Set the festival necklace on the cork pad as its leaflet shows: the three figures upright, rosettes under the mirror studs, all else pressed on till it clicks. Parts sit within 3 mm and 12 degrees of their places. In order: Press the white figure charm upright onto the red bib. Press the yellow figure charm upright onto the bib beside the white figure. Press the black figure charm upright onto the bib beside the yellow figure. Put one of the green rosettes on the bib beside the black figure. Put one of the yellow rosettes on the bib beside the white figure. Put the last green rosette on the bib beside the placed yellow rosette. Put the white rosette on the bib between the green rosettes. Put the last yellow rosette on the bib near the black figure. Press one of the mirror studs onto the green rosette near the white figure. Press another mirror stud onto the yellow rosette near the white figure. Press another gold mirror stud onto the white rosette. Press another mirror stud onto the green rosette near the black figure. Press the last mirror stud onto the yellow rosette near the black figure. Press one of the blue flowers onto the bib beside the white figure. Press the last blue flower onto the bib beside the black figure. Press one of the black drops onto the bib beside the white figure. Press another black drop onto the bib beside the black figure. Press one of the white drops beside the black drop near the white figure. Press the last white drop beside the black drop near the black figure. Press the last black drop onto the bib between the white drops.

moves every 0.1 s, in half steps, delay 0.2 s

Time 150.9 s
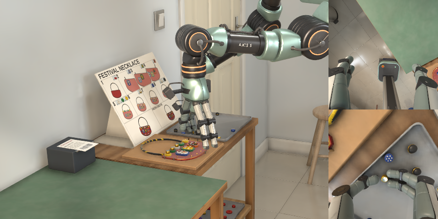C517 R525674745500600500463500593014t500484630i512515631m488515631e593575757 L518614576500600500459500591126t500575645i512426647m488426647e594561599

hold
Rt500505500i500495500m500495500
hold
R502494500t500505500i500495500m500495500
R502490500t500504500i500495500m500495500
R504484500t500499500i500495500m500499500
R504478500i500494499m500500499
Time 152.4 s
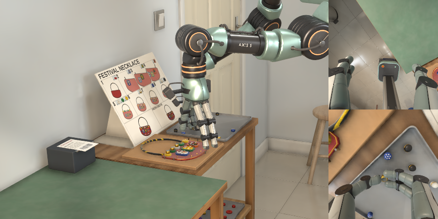C517 R525670745500600500464500593004t500488630i512508631m488510631e594573760 L518614576500600500459500591126t500575645i512426647m488426647e594561599

R495470478500492500500
R488476457500482500500
R478486429500470500500
R471494405500460500500
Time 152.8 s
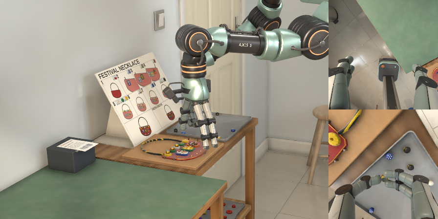C517 R525666743500600500461500592004t500488630i512508631m488510631e594572761 L518614576500600500459500591126t500575645i512426647m488426647e594561599

R464498392500454500500
R464498390500452500500
R466500398502456502500
R474500419502466502500
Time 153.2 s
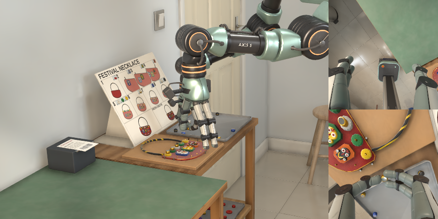C517 R519664726500600499439501579004t500488630i512508631m488510631e590579748 L518614576500600500459500591126t500575645i512426647m488426647e594561599

R485500447500478500500
R492500470498486500500
R499504486m500497498
R500506494500498502500
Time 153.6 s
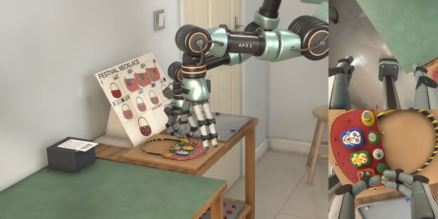C517 R513665709500600500421500561004t500488630i512508631m488510631e585583732 L518614576500600500459500591126t500575645i512426647m488426647e594561599

R502506498
R502504500
R502504500500500500500
R502502500
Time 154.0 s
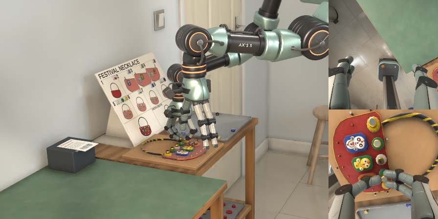C517 R512666707500600500419500559004t500488630i512508631m488509631e584583730 L518614576500600500459500591126t500575645i512426647m488426647e594561599

hold
hold
R502498500
hold
hold
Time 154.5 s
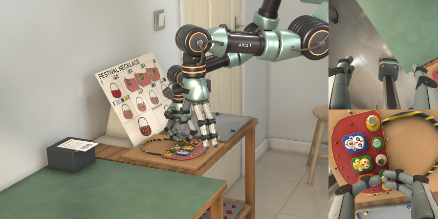C517 R512667707500600500419500559003t500488630i512508631m488509631e584583730 L518614576500600500459500591126t500575645i512426647m488426647e594561599

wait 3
R502500500
R502502500
R502504500
R502506500
hold
